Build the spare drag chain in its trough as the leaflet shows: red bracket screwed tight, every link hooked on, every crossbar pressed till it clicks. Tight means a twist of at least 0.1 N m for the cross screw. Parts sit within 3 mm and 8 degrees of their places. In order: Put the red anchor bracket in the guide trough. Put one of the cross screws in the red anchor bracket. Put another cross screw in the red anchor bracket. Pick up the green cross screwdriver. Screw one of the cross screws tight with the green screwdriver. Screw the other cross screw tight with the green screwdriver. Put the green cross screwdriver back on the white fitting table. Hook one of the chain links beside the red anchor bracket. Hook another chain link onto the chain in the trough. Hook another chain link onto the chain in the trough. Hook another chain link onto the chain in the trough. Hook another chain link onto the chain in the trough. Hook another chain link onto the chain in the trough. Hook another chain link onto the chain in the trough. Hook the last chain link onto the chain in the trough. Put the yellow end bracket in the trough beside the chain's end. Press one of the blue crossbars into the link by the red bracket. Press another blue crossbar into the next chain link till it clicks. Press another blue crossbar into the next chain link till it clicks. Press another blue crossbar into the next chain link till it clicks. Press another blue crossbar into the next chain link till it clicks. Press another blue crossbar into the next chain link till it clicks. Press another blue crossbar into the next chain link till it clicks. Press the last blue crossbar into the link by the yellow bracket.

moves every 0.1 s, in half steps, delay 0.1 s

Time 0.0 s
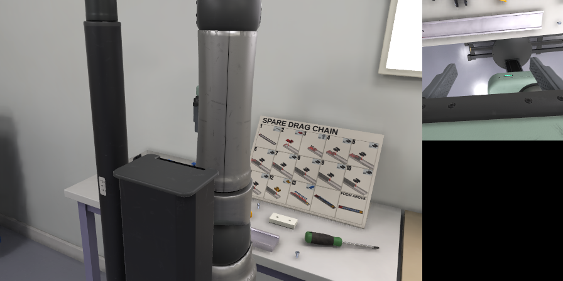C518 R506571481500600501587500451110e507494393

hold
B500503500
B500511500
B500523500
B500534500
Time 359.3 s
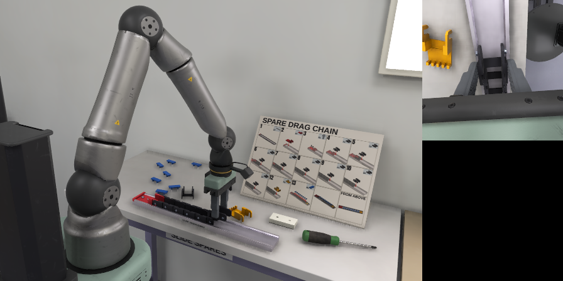C518 R509634487501600500449500414042e461503465

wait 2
R500502500
hold
R498502499
R498502499
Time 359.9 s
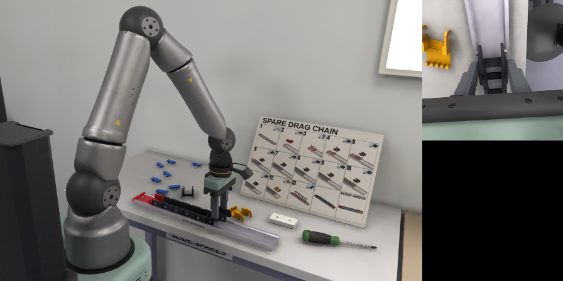C518 R509635487501600500449500414042e461503465

R500504500
hold
R500504500
R500508500
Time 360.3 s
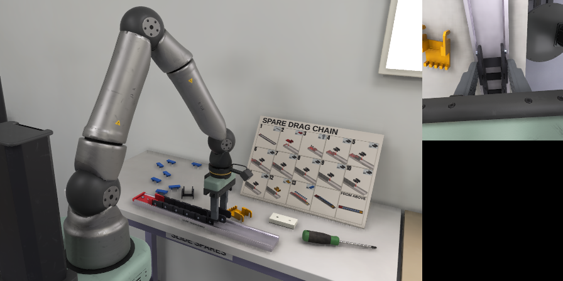C518 R509636487501600500449500414042e462504466

R500510500
R498510499
R498510499
R500508500
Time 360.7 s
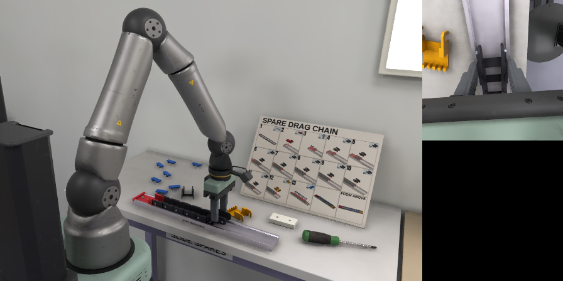C518 R509638487501600500449500414042e463504467

R502508501
R500510500
R500510500
hold
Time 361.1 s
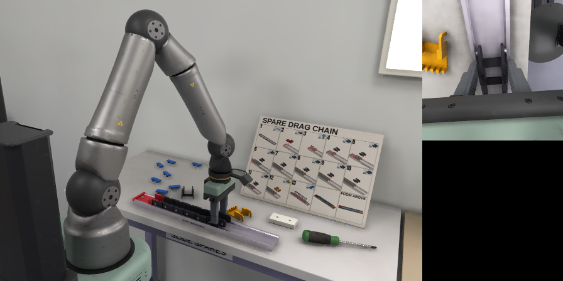C518 R509640487501600500449500414042e464505468

R500502500
R500504500
R500506500
hold
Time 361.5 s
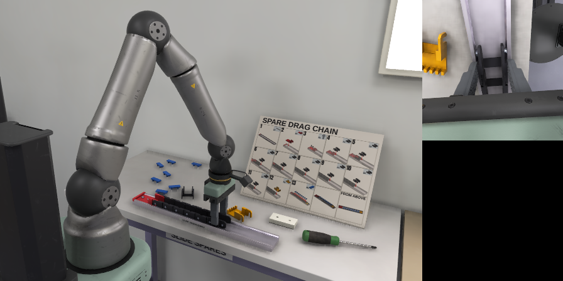C518 R509641487501600500449500414042e465506469

R500504500
R500504500
R500500500
hold
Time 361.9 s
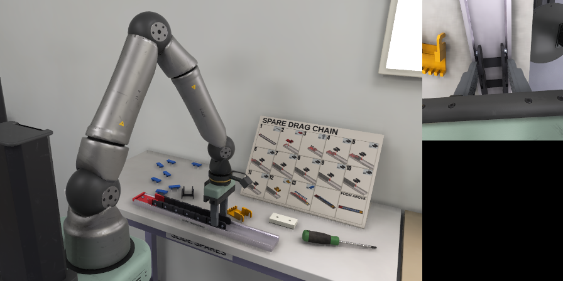C518 R509641487501600500449500414042e465506469

hold
hold
hold
hold
R500500500500500500514
R500500500500500500512
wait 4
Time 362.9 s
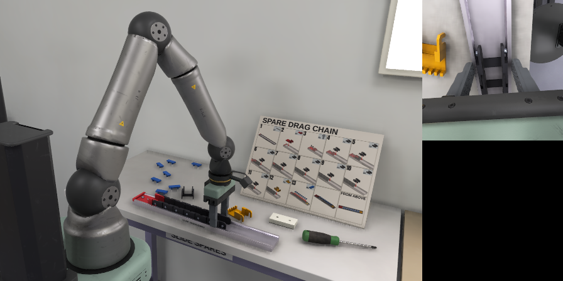C518 R509641487501600500449500414056e465506469

hold
hold
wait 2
R500490500
R498478503
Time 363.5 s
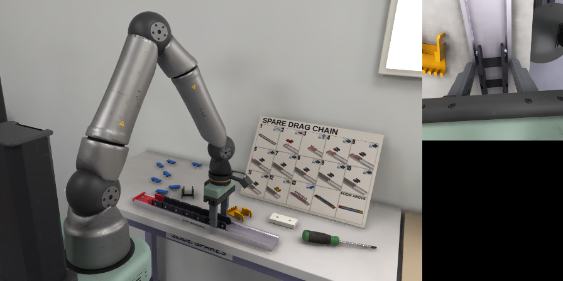C518 R509640487501600500449500414054e465506468

R493464512500496500500
R491454520500490500500
R486456524500480500500
R483466527500472500500
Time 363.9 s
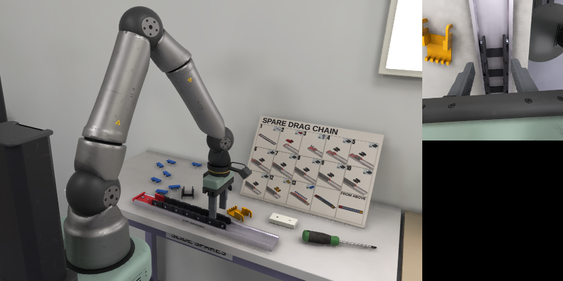C518 R508632490501600500454501411054e458502464

R484476528500466500500
R486484529500464500500
R487490527500466500500
R487492527500466500500
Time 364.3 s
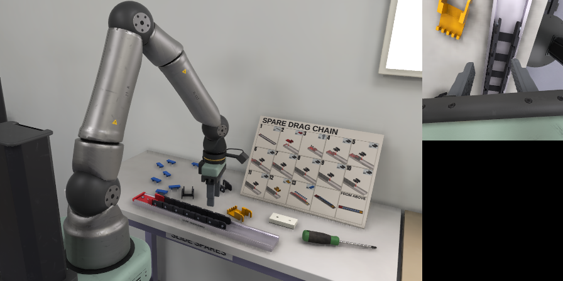C518 R504627497501600500482501402054e456501462

R486492524500466500500
R486494524500466500504
R486494524500464500500
R487496523500464500497
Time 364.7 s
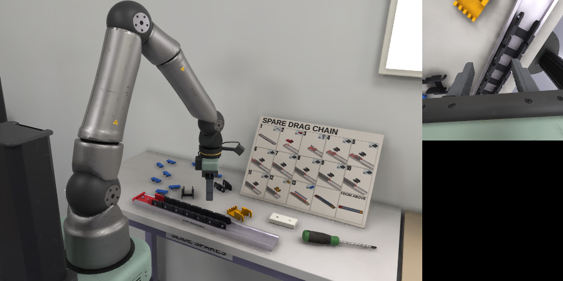C518 R501626501501600500505500400058e455501462

R488496521500466500500
R488498521500466500500
R489498524500466500500
R489498524499466502500
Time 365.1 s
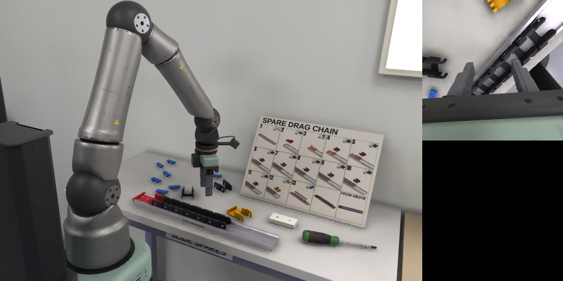C518 R499625506501600500532500405055e455501463

R490498522499466502500
R490500522500466500504
R490498522500466500500
R488498521500466500497
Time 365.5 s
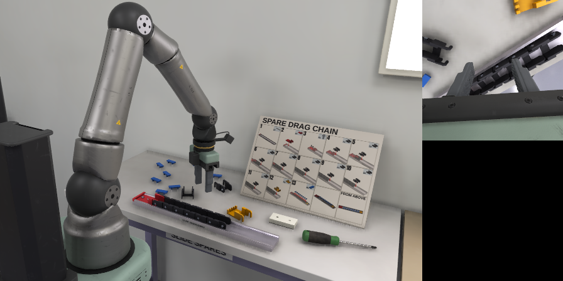C518 R496625511500600500556500417059e455502464

R490500522502466501500
R489500524502466501500
R489500524500466500500
R487500523500466500500
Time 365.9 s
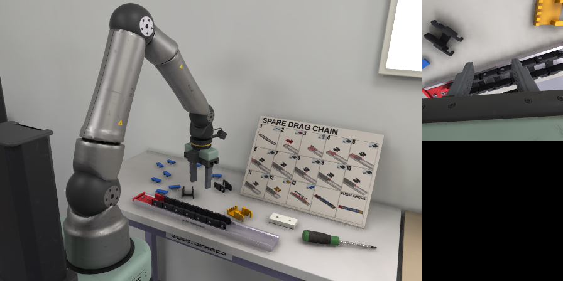C518 R494625517500600501578500437056e456502466

R485502523500466500500
R485502523500466500505
R485502523500464500500
R486502524500464500497
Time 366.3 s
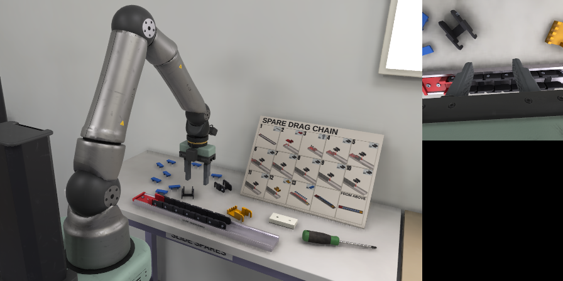C518 R491625522500600500590500457061e457503468

R485502526500466500500
R486502529500466500500
R483502534500466500500
R481506538500468500500
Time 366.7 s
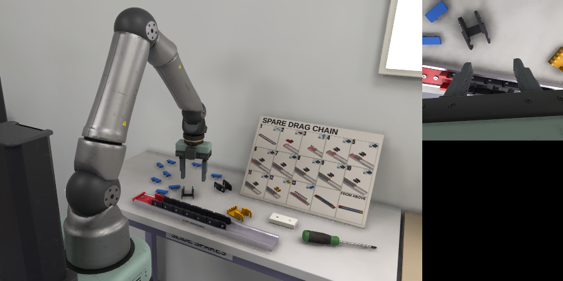C518 R488625528500600500598500483061e458505471

R477512540502474501500
R478518538502482501500
R486516529500490500500
R494514515
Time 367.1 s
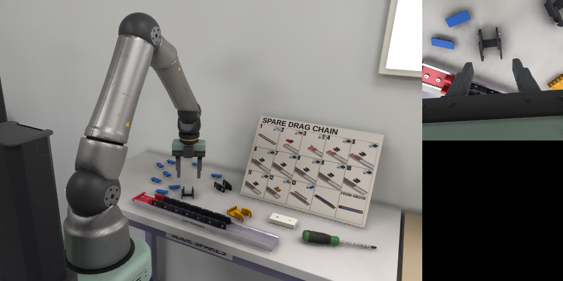C518 R483629537499600500600501501059e459508476

R499508506
R499506502
hold
R500502500
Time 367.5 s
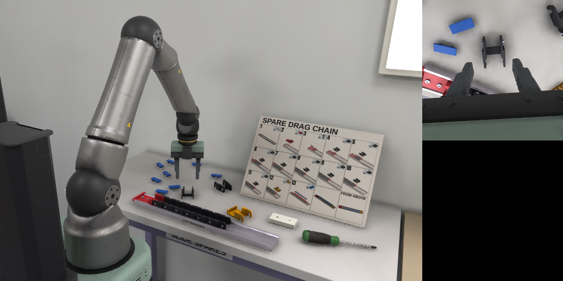C518 R483630537499600500600501501059e459509478

hold
hold
hold
R500510500500500500503
R501520498500500500496
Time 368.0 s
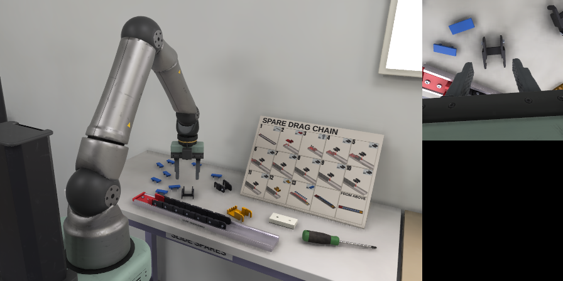C518 R483632537499600500600501501057e459509478

R504528497
R505534498
R504540500
R502540501
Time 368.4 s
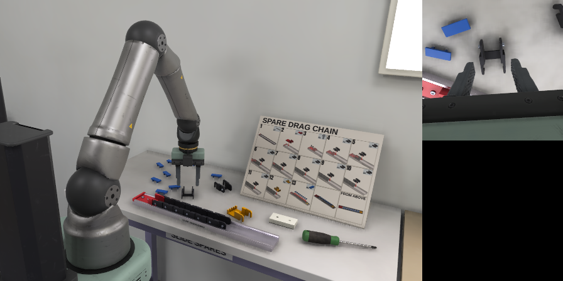C518 R484638537499600500600501501055e461512482

R500530500
R499516502
R499508502
R502506501
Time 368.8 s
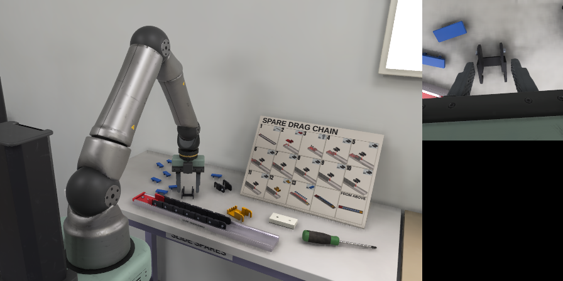C518 R484643537499600500600501501055e463514485

R502504501
R500502500
hold
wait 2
R500500500500500500460
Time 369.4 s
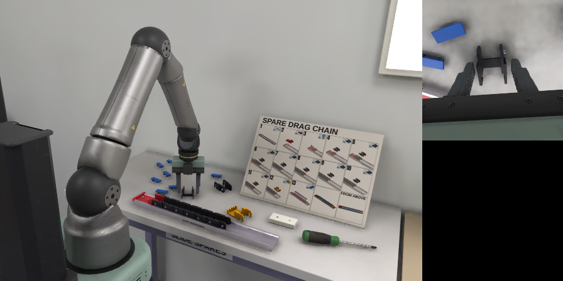C518 R484644537499600500600501501055e463515485

R500500500500500500460
R500500500500500500460
R500500500500500500490
R500500500500500500490
R500500500500500500490
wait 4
R501490498
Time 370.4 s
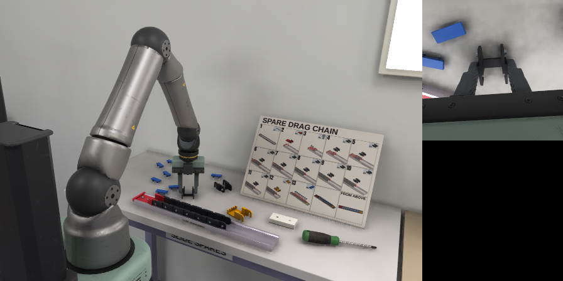C518 R484644537499600500600501501042e463515485

R502480497
R507464488500504500500
R514452480500510500500
R517454473500520500500
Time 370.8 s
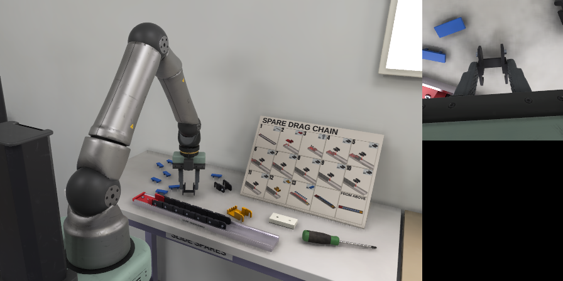C518 R485636535500600501600500497042e461510480

R520468468500530500500
R523478467500534500500
R521482466500534500500
R519486467500534500500
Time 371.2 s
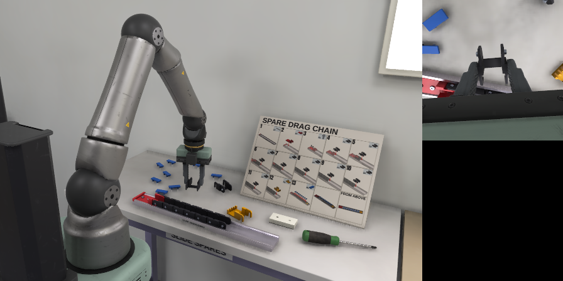C518 R490630527500600501595500470042e459506473

R518488469498534499500
R518490469498534499500
R517492470500536500500
R519494474500536500500
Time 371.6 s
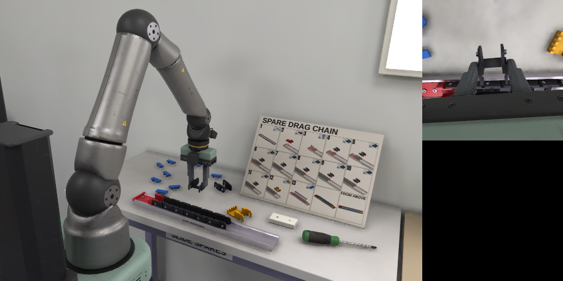C518 R494628520500600501584500445042e458504470

R518494476500534500500
R515496477500534500500
R516498475500534500500
R515500474500534500500
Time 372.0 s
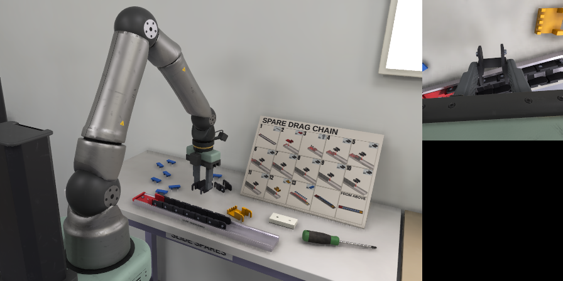C518 R497627515500600501569500427042e458503468

R512498475500534500500
R514498476500534500500
R517500478500534500500
R517500478500534500500
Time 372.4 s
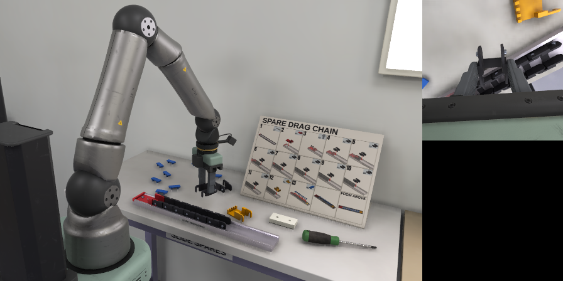C518 R501627510501600501547500412042e457503466

R515498477500536500500
R514498476500536500500
R516500475500534500500
R518500476500534500500
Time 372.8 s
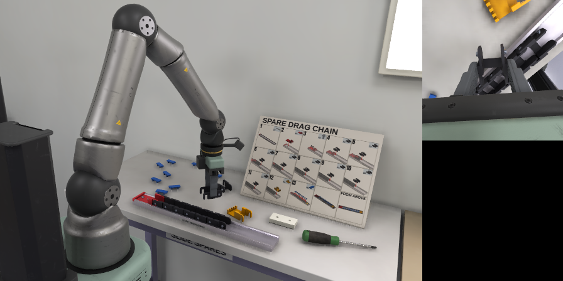C518 R504627505501600501522501402042e457502465

R518500476500534500500
R517498473500534500500
R516498472500534500500
R517500470500534500500
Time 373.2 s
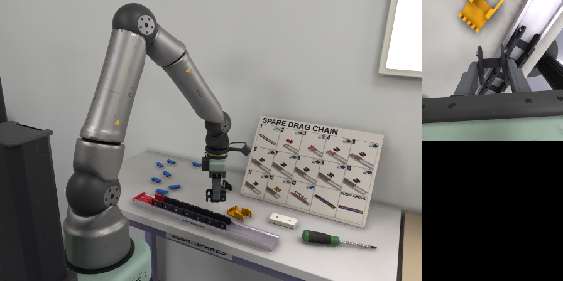C518 R508627498501600501492501400042e458502464

R519502470500534500500
R520502468500534500500
R519504467498534499500
R523506463498536499500
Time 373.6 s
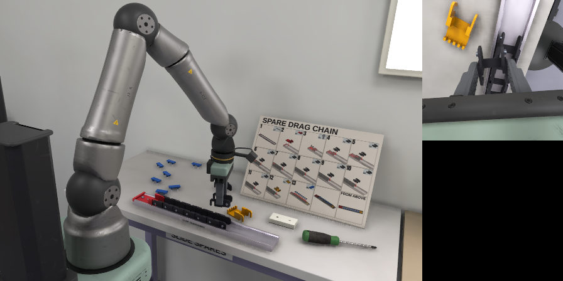C518 R513627491501600500466500406042e459502463

R524508461500534500500
R526516457500526500500
R523524460500516500500
R515522474500508500500
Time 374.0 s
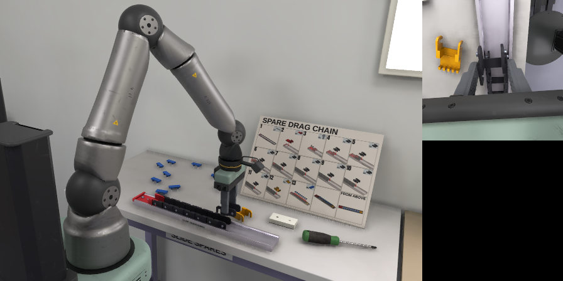C518 R517631483501600500451500413042e463503463

R507514488
R503508495
R503506499
R503504499
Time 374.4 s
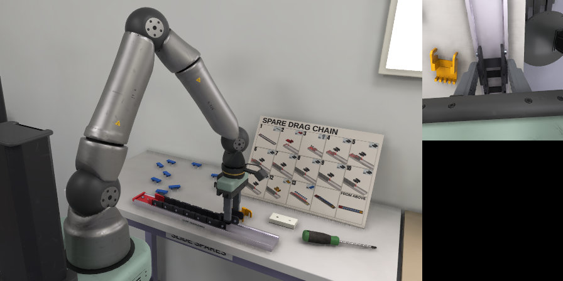C518 R519633481501600500450500414042e465504464

hold
R500502500
hold
hold
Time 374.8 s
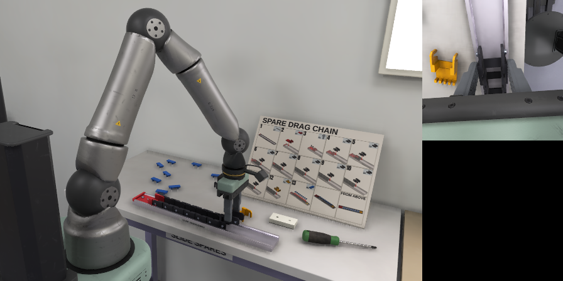C518 R519634481501600500450501414042e465504465

hold
hold
R500502500
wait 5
R502502501
hold
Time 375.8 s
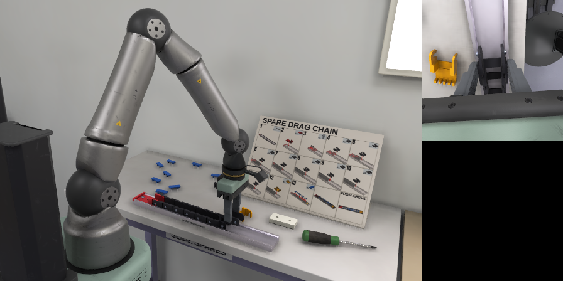C518 R519634481501600500450501414042e466505465

R501500503
R499500502
hold
R498502499
hold
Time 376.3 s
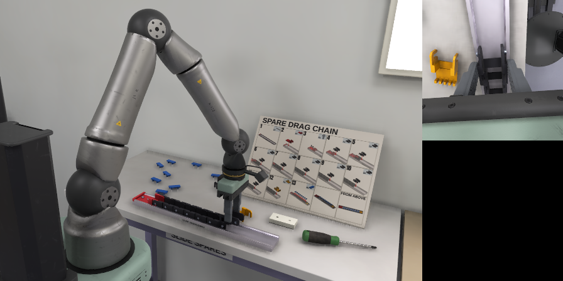C518 R519634482501600500450501414042e466505465

hold
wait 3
R500502500
hold
R500502500
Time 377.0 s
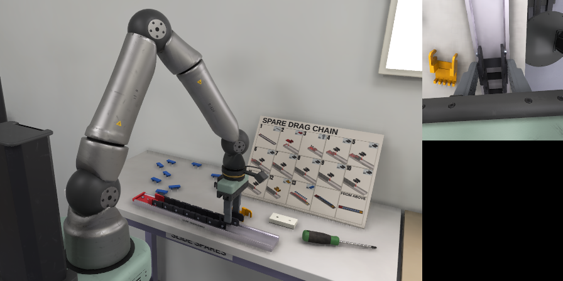C518 R519635482501600500450501414042e466505465

R500502500
R500506500
R500508500
R500508500
